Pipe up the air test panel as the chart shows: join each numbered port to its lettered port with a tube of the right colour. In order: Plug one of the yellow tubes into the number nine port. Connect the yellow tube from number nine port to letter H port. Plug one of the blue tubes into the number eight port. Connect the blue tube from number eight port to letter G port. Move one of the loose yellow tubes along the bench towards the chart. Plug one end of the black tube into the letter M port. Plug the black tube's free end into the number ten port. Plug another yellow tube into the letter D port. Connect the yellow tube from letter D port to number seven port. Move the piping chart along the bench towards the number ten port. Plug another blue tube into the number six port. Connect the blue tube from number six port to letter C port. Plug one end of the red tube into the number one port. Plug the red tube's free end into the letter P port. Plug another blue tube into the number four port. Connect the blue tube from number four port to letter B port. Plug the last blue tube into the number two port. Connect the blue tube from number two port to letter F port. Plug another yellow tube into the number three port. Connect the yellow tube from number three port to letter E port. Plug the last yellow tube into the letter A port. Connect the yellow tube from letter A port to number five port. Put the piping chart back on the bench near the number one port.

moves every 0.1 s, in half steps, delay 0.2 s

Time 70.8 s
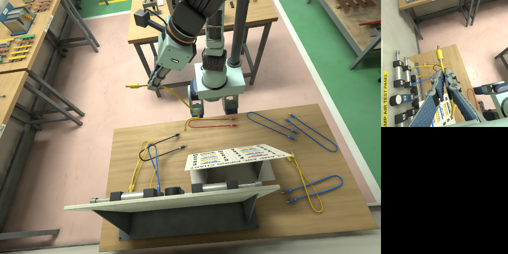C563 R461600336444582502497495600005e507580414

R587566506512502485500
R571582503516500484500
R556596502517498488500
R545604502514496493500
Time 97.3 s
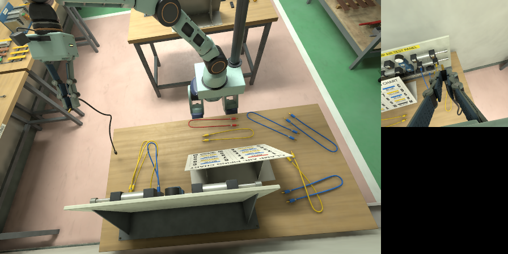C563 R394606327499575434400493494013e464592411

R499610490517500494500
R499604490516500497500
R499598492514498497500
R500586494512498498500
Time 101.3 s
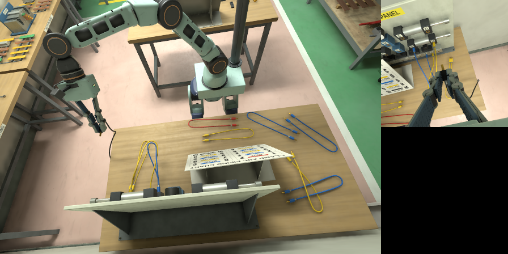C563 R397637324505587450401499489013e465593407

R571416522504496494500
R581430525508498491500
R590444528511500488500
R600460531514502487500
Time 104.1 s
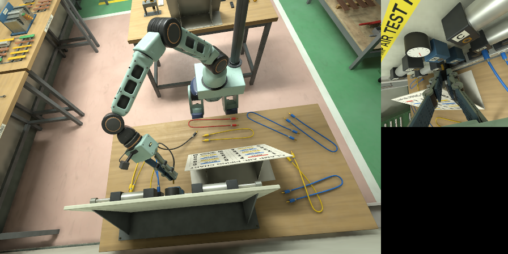C563 R459671285554571455419557492013e464600390

R498502501
hold
hold
hold
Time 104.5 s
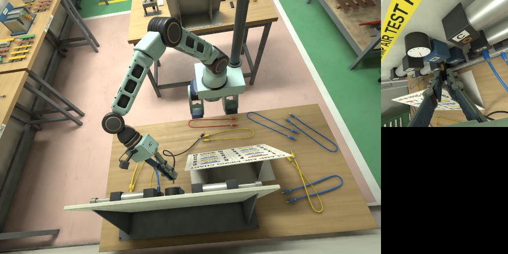C563 R459671285554571455418557493013e464600390

hold
hold
hold
hold
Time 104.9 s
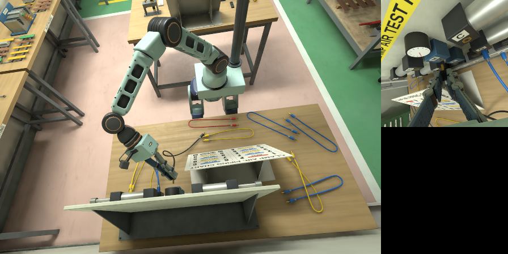C563 R459671285554571455418557493013e463600390

hold
hold
hold
hold
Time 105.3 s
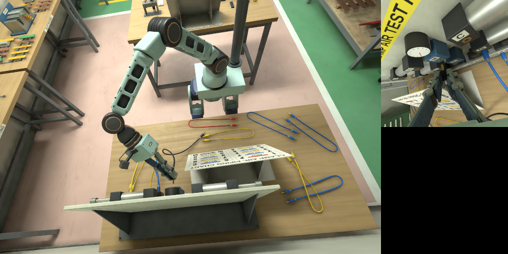C563 R459671285554571455418557493013e463600390

hold
hold
hold
hold
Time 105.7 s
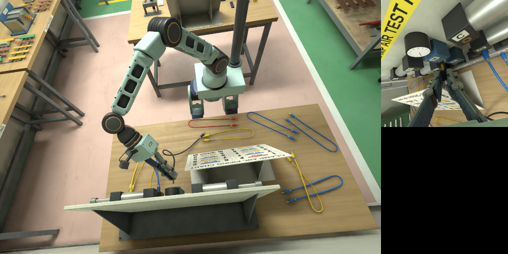C563 R459671285554571455418557493013e463600390

hold
hold
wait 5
R504504494504498501500
R509508489509498501500
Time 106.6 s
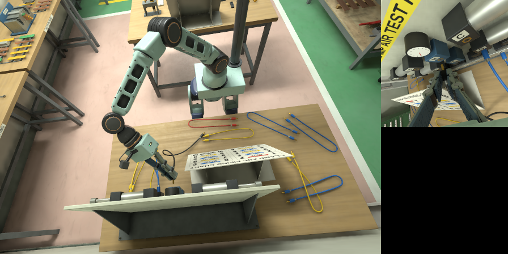C563 R459671285554571455418557493013e463600390

R507506485509498501500
R504502486
R501500489
R501500489
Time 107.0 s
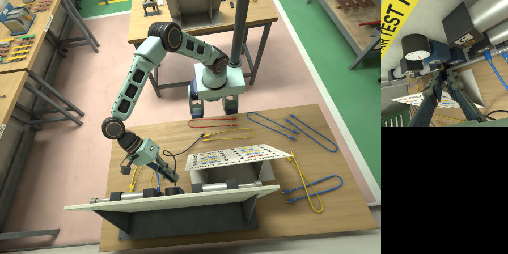C563 R460672282554574459418557494013e463602387

R502498487
R502500487
R500500483
R500498477
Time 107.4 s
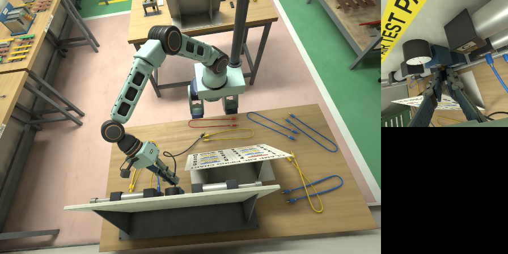C563 R460671280554574460418557494013e463603385

R500498468
R501496466
R500496468
hold
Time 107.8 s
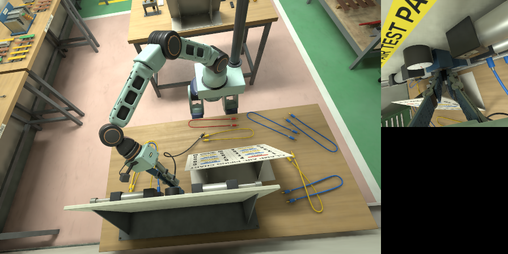C563 R460671277555574462418557494013e462606381

R501500485
R501502496
R501502497
R502502499
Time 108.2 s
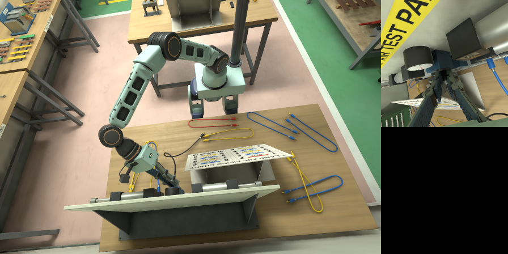C563 R460671277555574461418557494013e462607381

hold
hold
R501500497500500500510
R499500498500500500506
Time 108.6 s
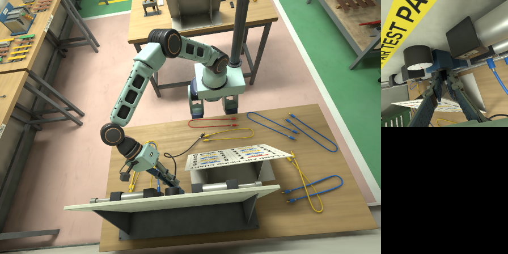C563 R460671278554573459418557494013e463605383

hold
hold
R502500499
R501500502
R502502506
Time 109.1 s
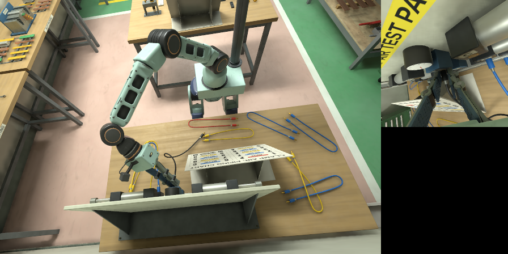C563 R460672278554573459418557494019e463605382

R499502504
R499500503
hold
hold
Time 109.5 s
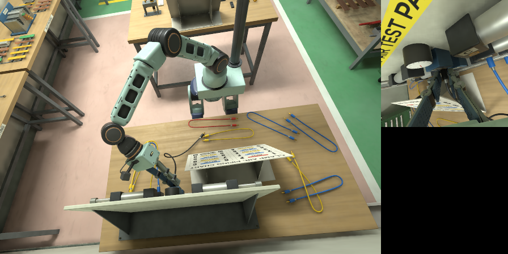C563 R461672278554573459418557494019e463605383

R500500500500500500481
hold
hold
hold
hold
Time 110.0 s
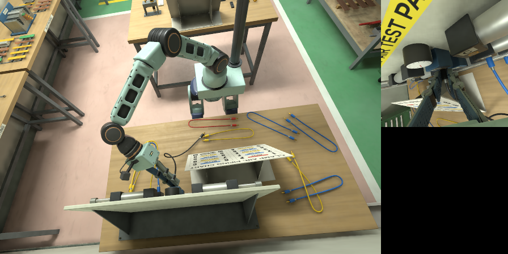C563 R460672278554573459418557494014e463604383

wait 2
R497498499
R498496494501502502500
R497494486
R498494475
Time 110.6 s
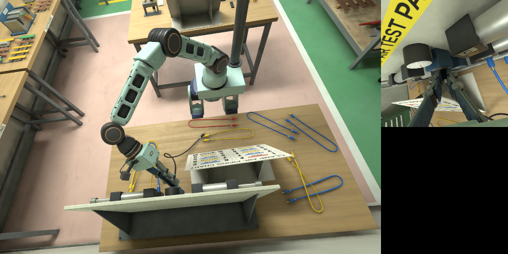C563 R460672278554573459418557494013e463605383

R498494475
R497496478
R499498490
R498500501
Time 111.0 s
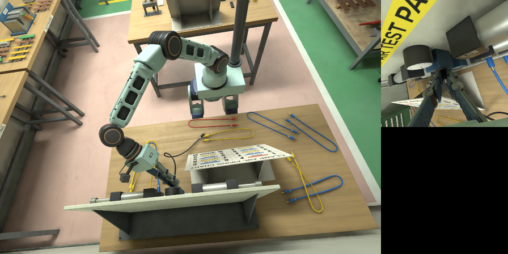C563 R460671278554575462418557494013e463606381

R499500503
R498500505
hold
hold
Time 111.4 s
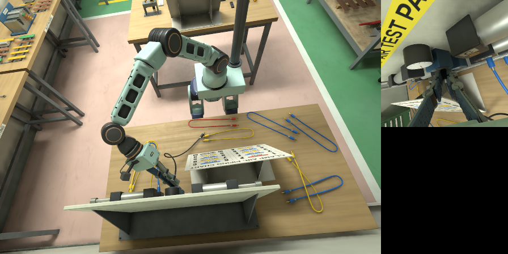C563 R461672278554574459418557494013e463604383

R497498503500500500513
hold
R499500503
hold
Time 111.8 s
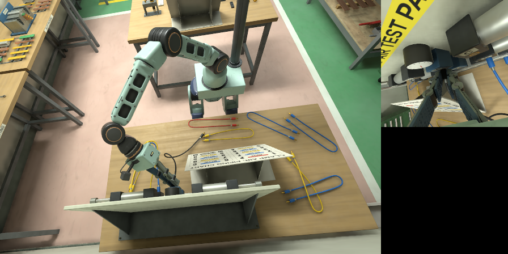C563 R460672278554574459418556494015e463604383

R499498503
R489482517500496500500
R481468530499492503500
R479460539498482507500
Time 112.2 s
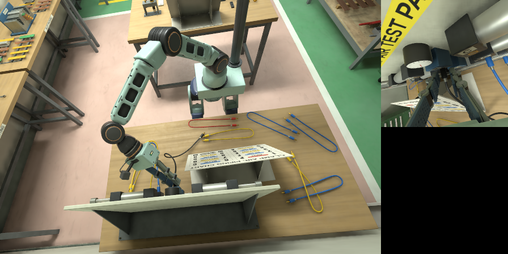C563 R460671279554574459418557494026e463604384

R487462536495472510500
R496472525495466510500
R505484515494464508500
R511492509492464509500
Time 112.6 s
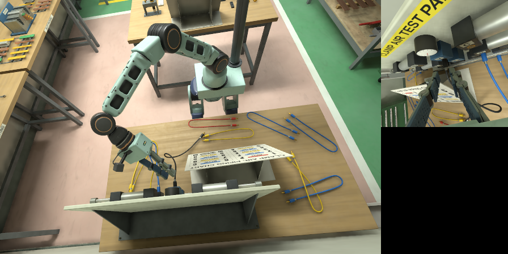C563 R456664286555576464416552483026e463603386

R514498510492464509500
R516500516492464507500
R518504521491466505500
R519508531489466506500
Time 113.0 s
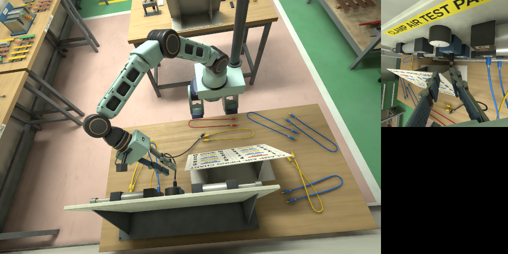C563 R458661289557578475421545458026e461606383

R520512540489464506500
R524520553491464505500
R527528565491464505500
R529534572489464506500
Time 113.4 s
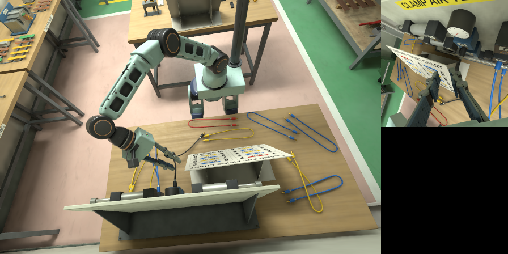C563 R462663295559579485433537436026e462605384

R528542571491466505500
R526548563493466504500
R526550559492464507500
R527554554492464507500
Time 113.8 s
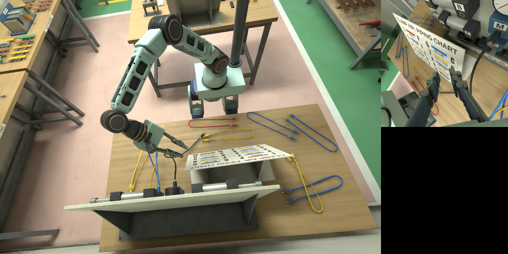C563 R468671310558581494451529418026e465598392

R525556548492464507500
R524560545492464507500
R524558540492466507500e499496511
R524558540489466506500e498498507
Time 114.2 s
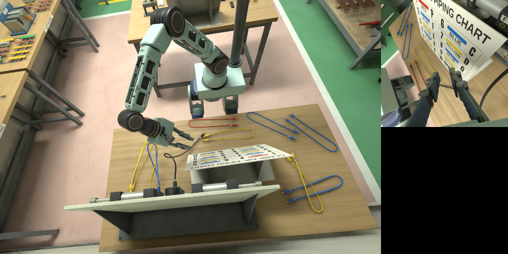C563 R474683322555584504474522406026e467595396

R522560539489466506500e501498504
R519556538490466508500
R519554536490464508500
R516546535491466505500
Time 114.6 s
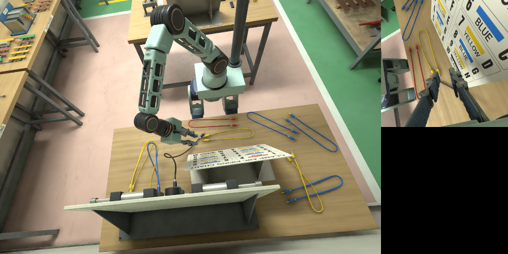C563 R479696331549586511499514401026e467595397

R514544535491466505500
R512538534491466505500
R510532535489464506500
R504526530489464506500
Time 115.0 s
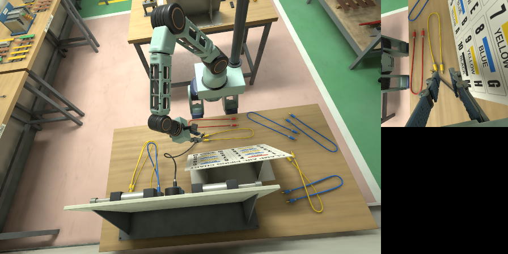C563 R483707338541589517524507403026e467594397

R502520531491466505500
R502520529492466507500
R502524529492466507500
R501534527490464508500
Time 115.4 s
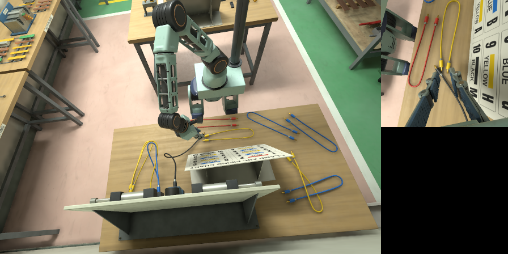C563 R484713345533592520549502413026e469593399

R500542525490468508500
R501544516494478506500
R501542510496486506500
R501526504498492505500
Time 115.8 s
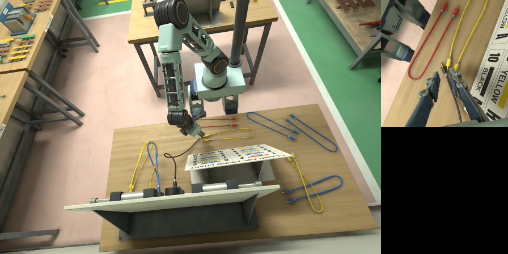C563 R484720351522595521569500428026e471592399

R501508502499498503500
hold
R498500501
hold
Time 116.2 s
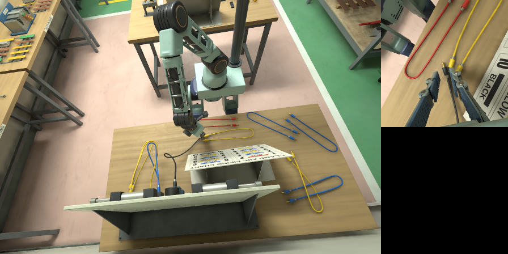C563 R484726352518596520574500433026e470593397

hold
R500510500509494490500
R500522500521490482500
R499536496523490480500
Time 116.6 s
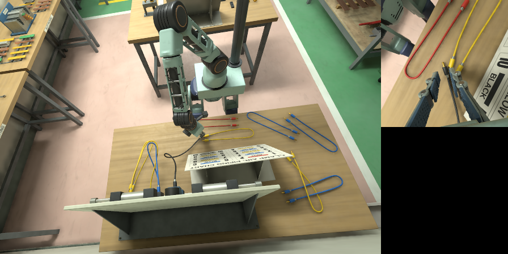C563 R484726353518596521574500433026e470593397

R501540497518492483500
R501536502512496492500
R501528502507498496500
R500514500
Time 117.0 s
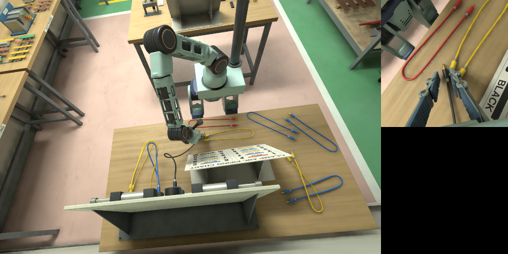C563 R484734352529588537579500438026e458606387

R500508500
R501508502
hold
hold
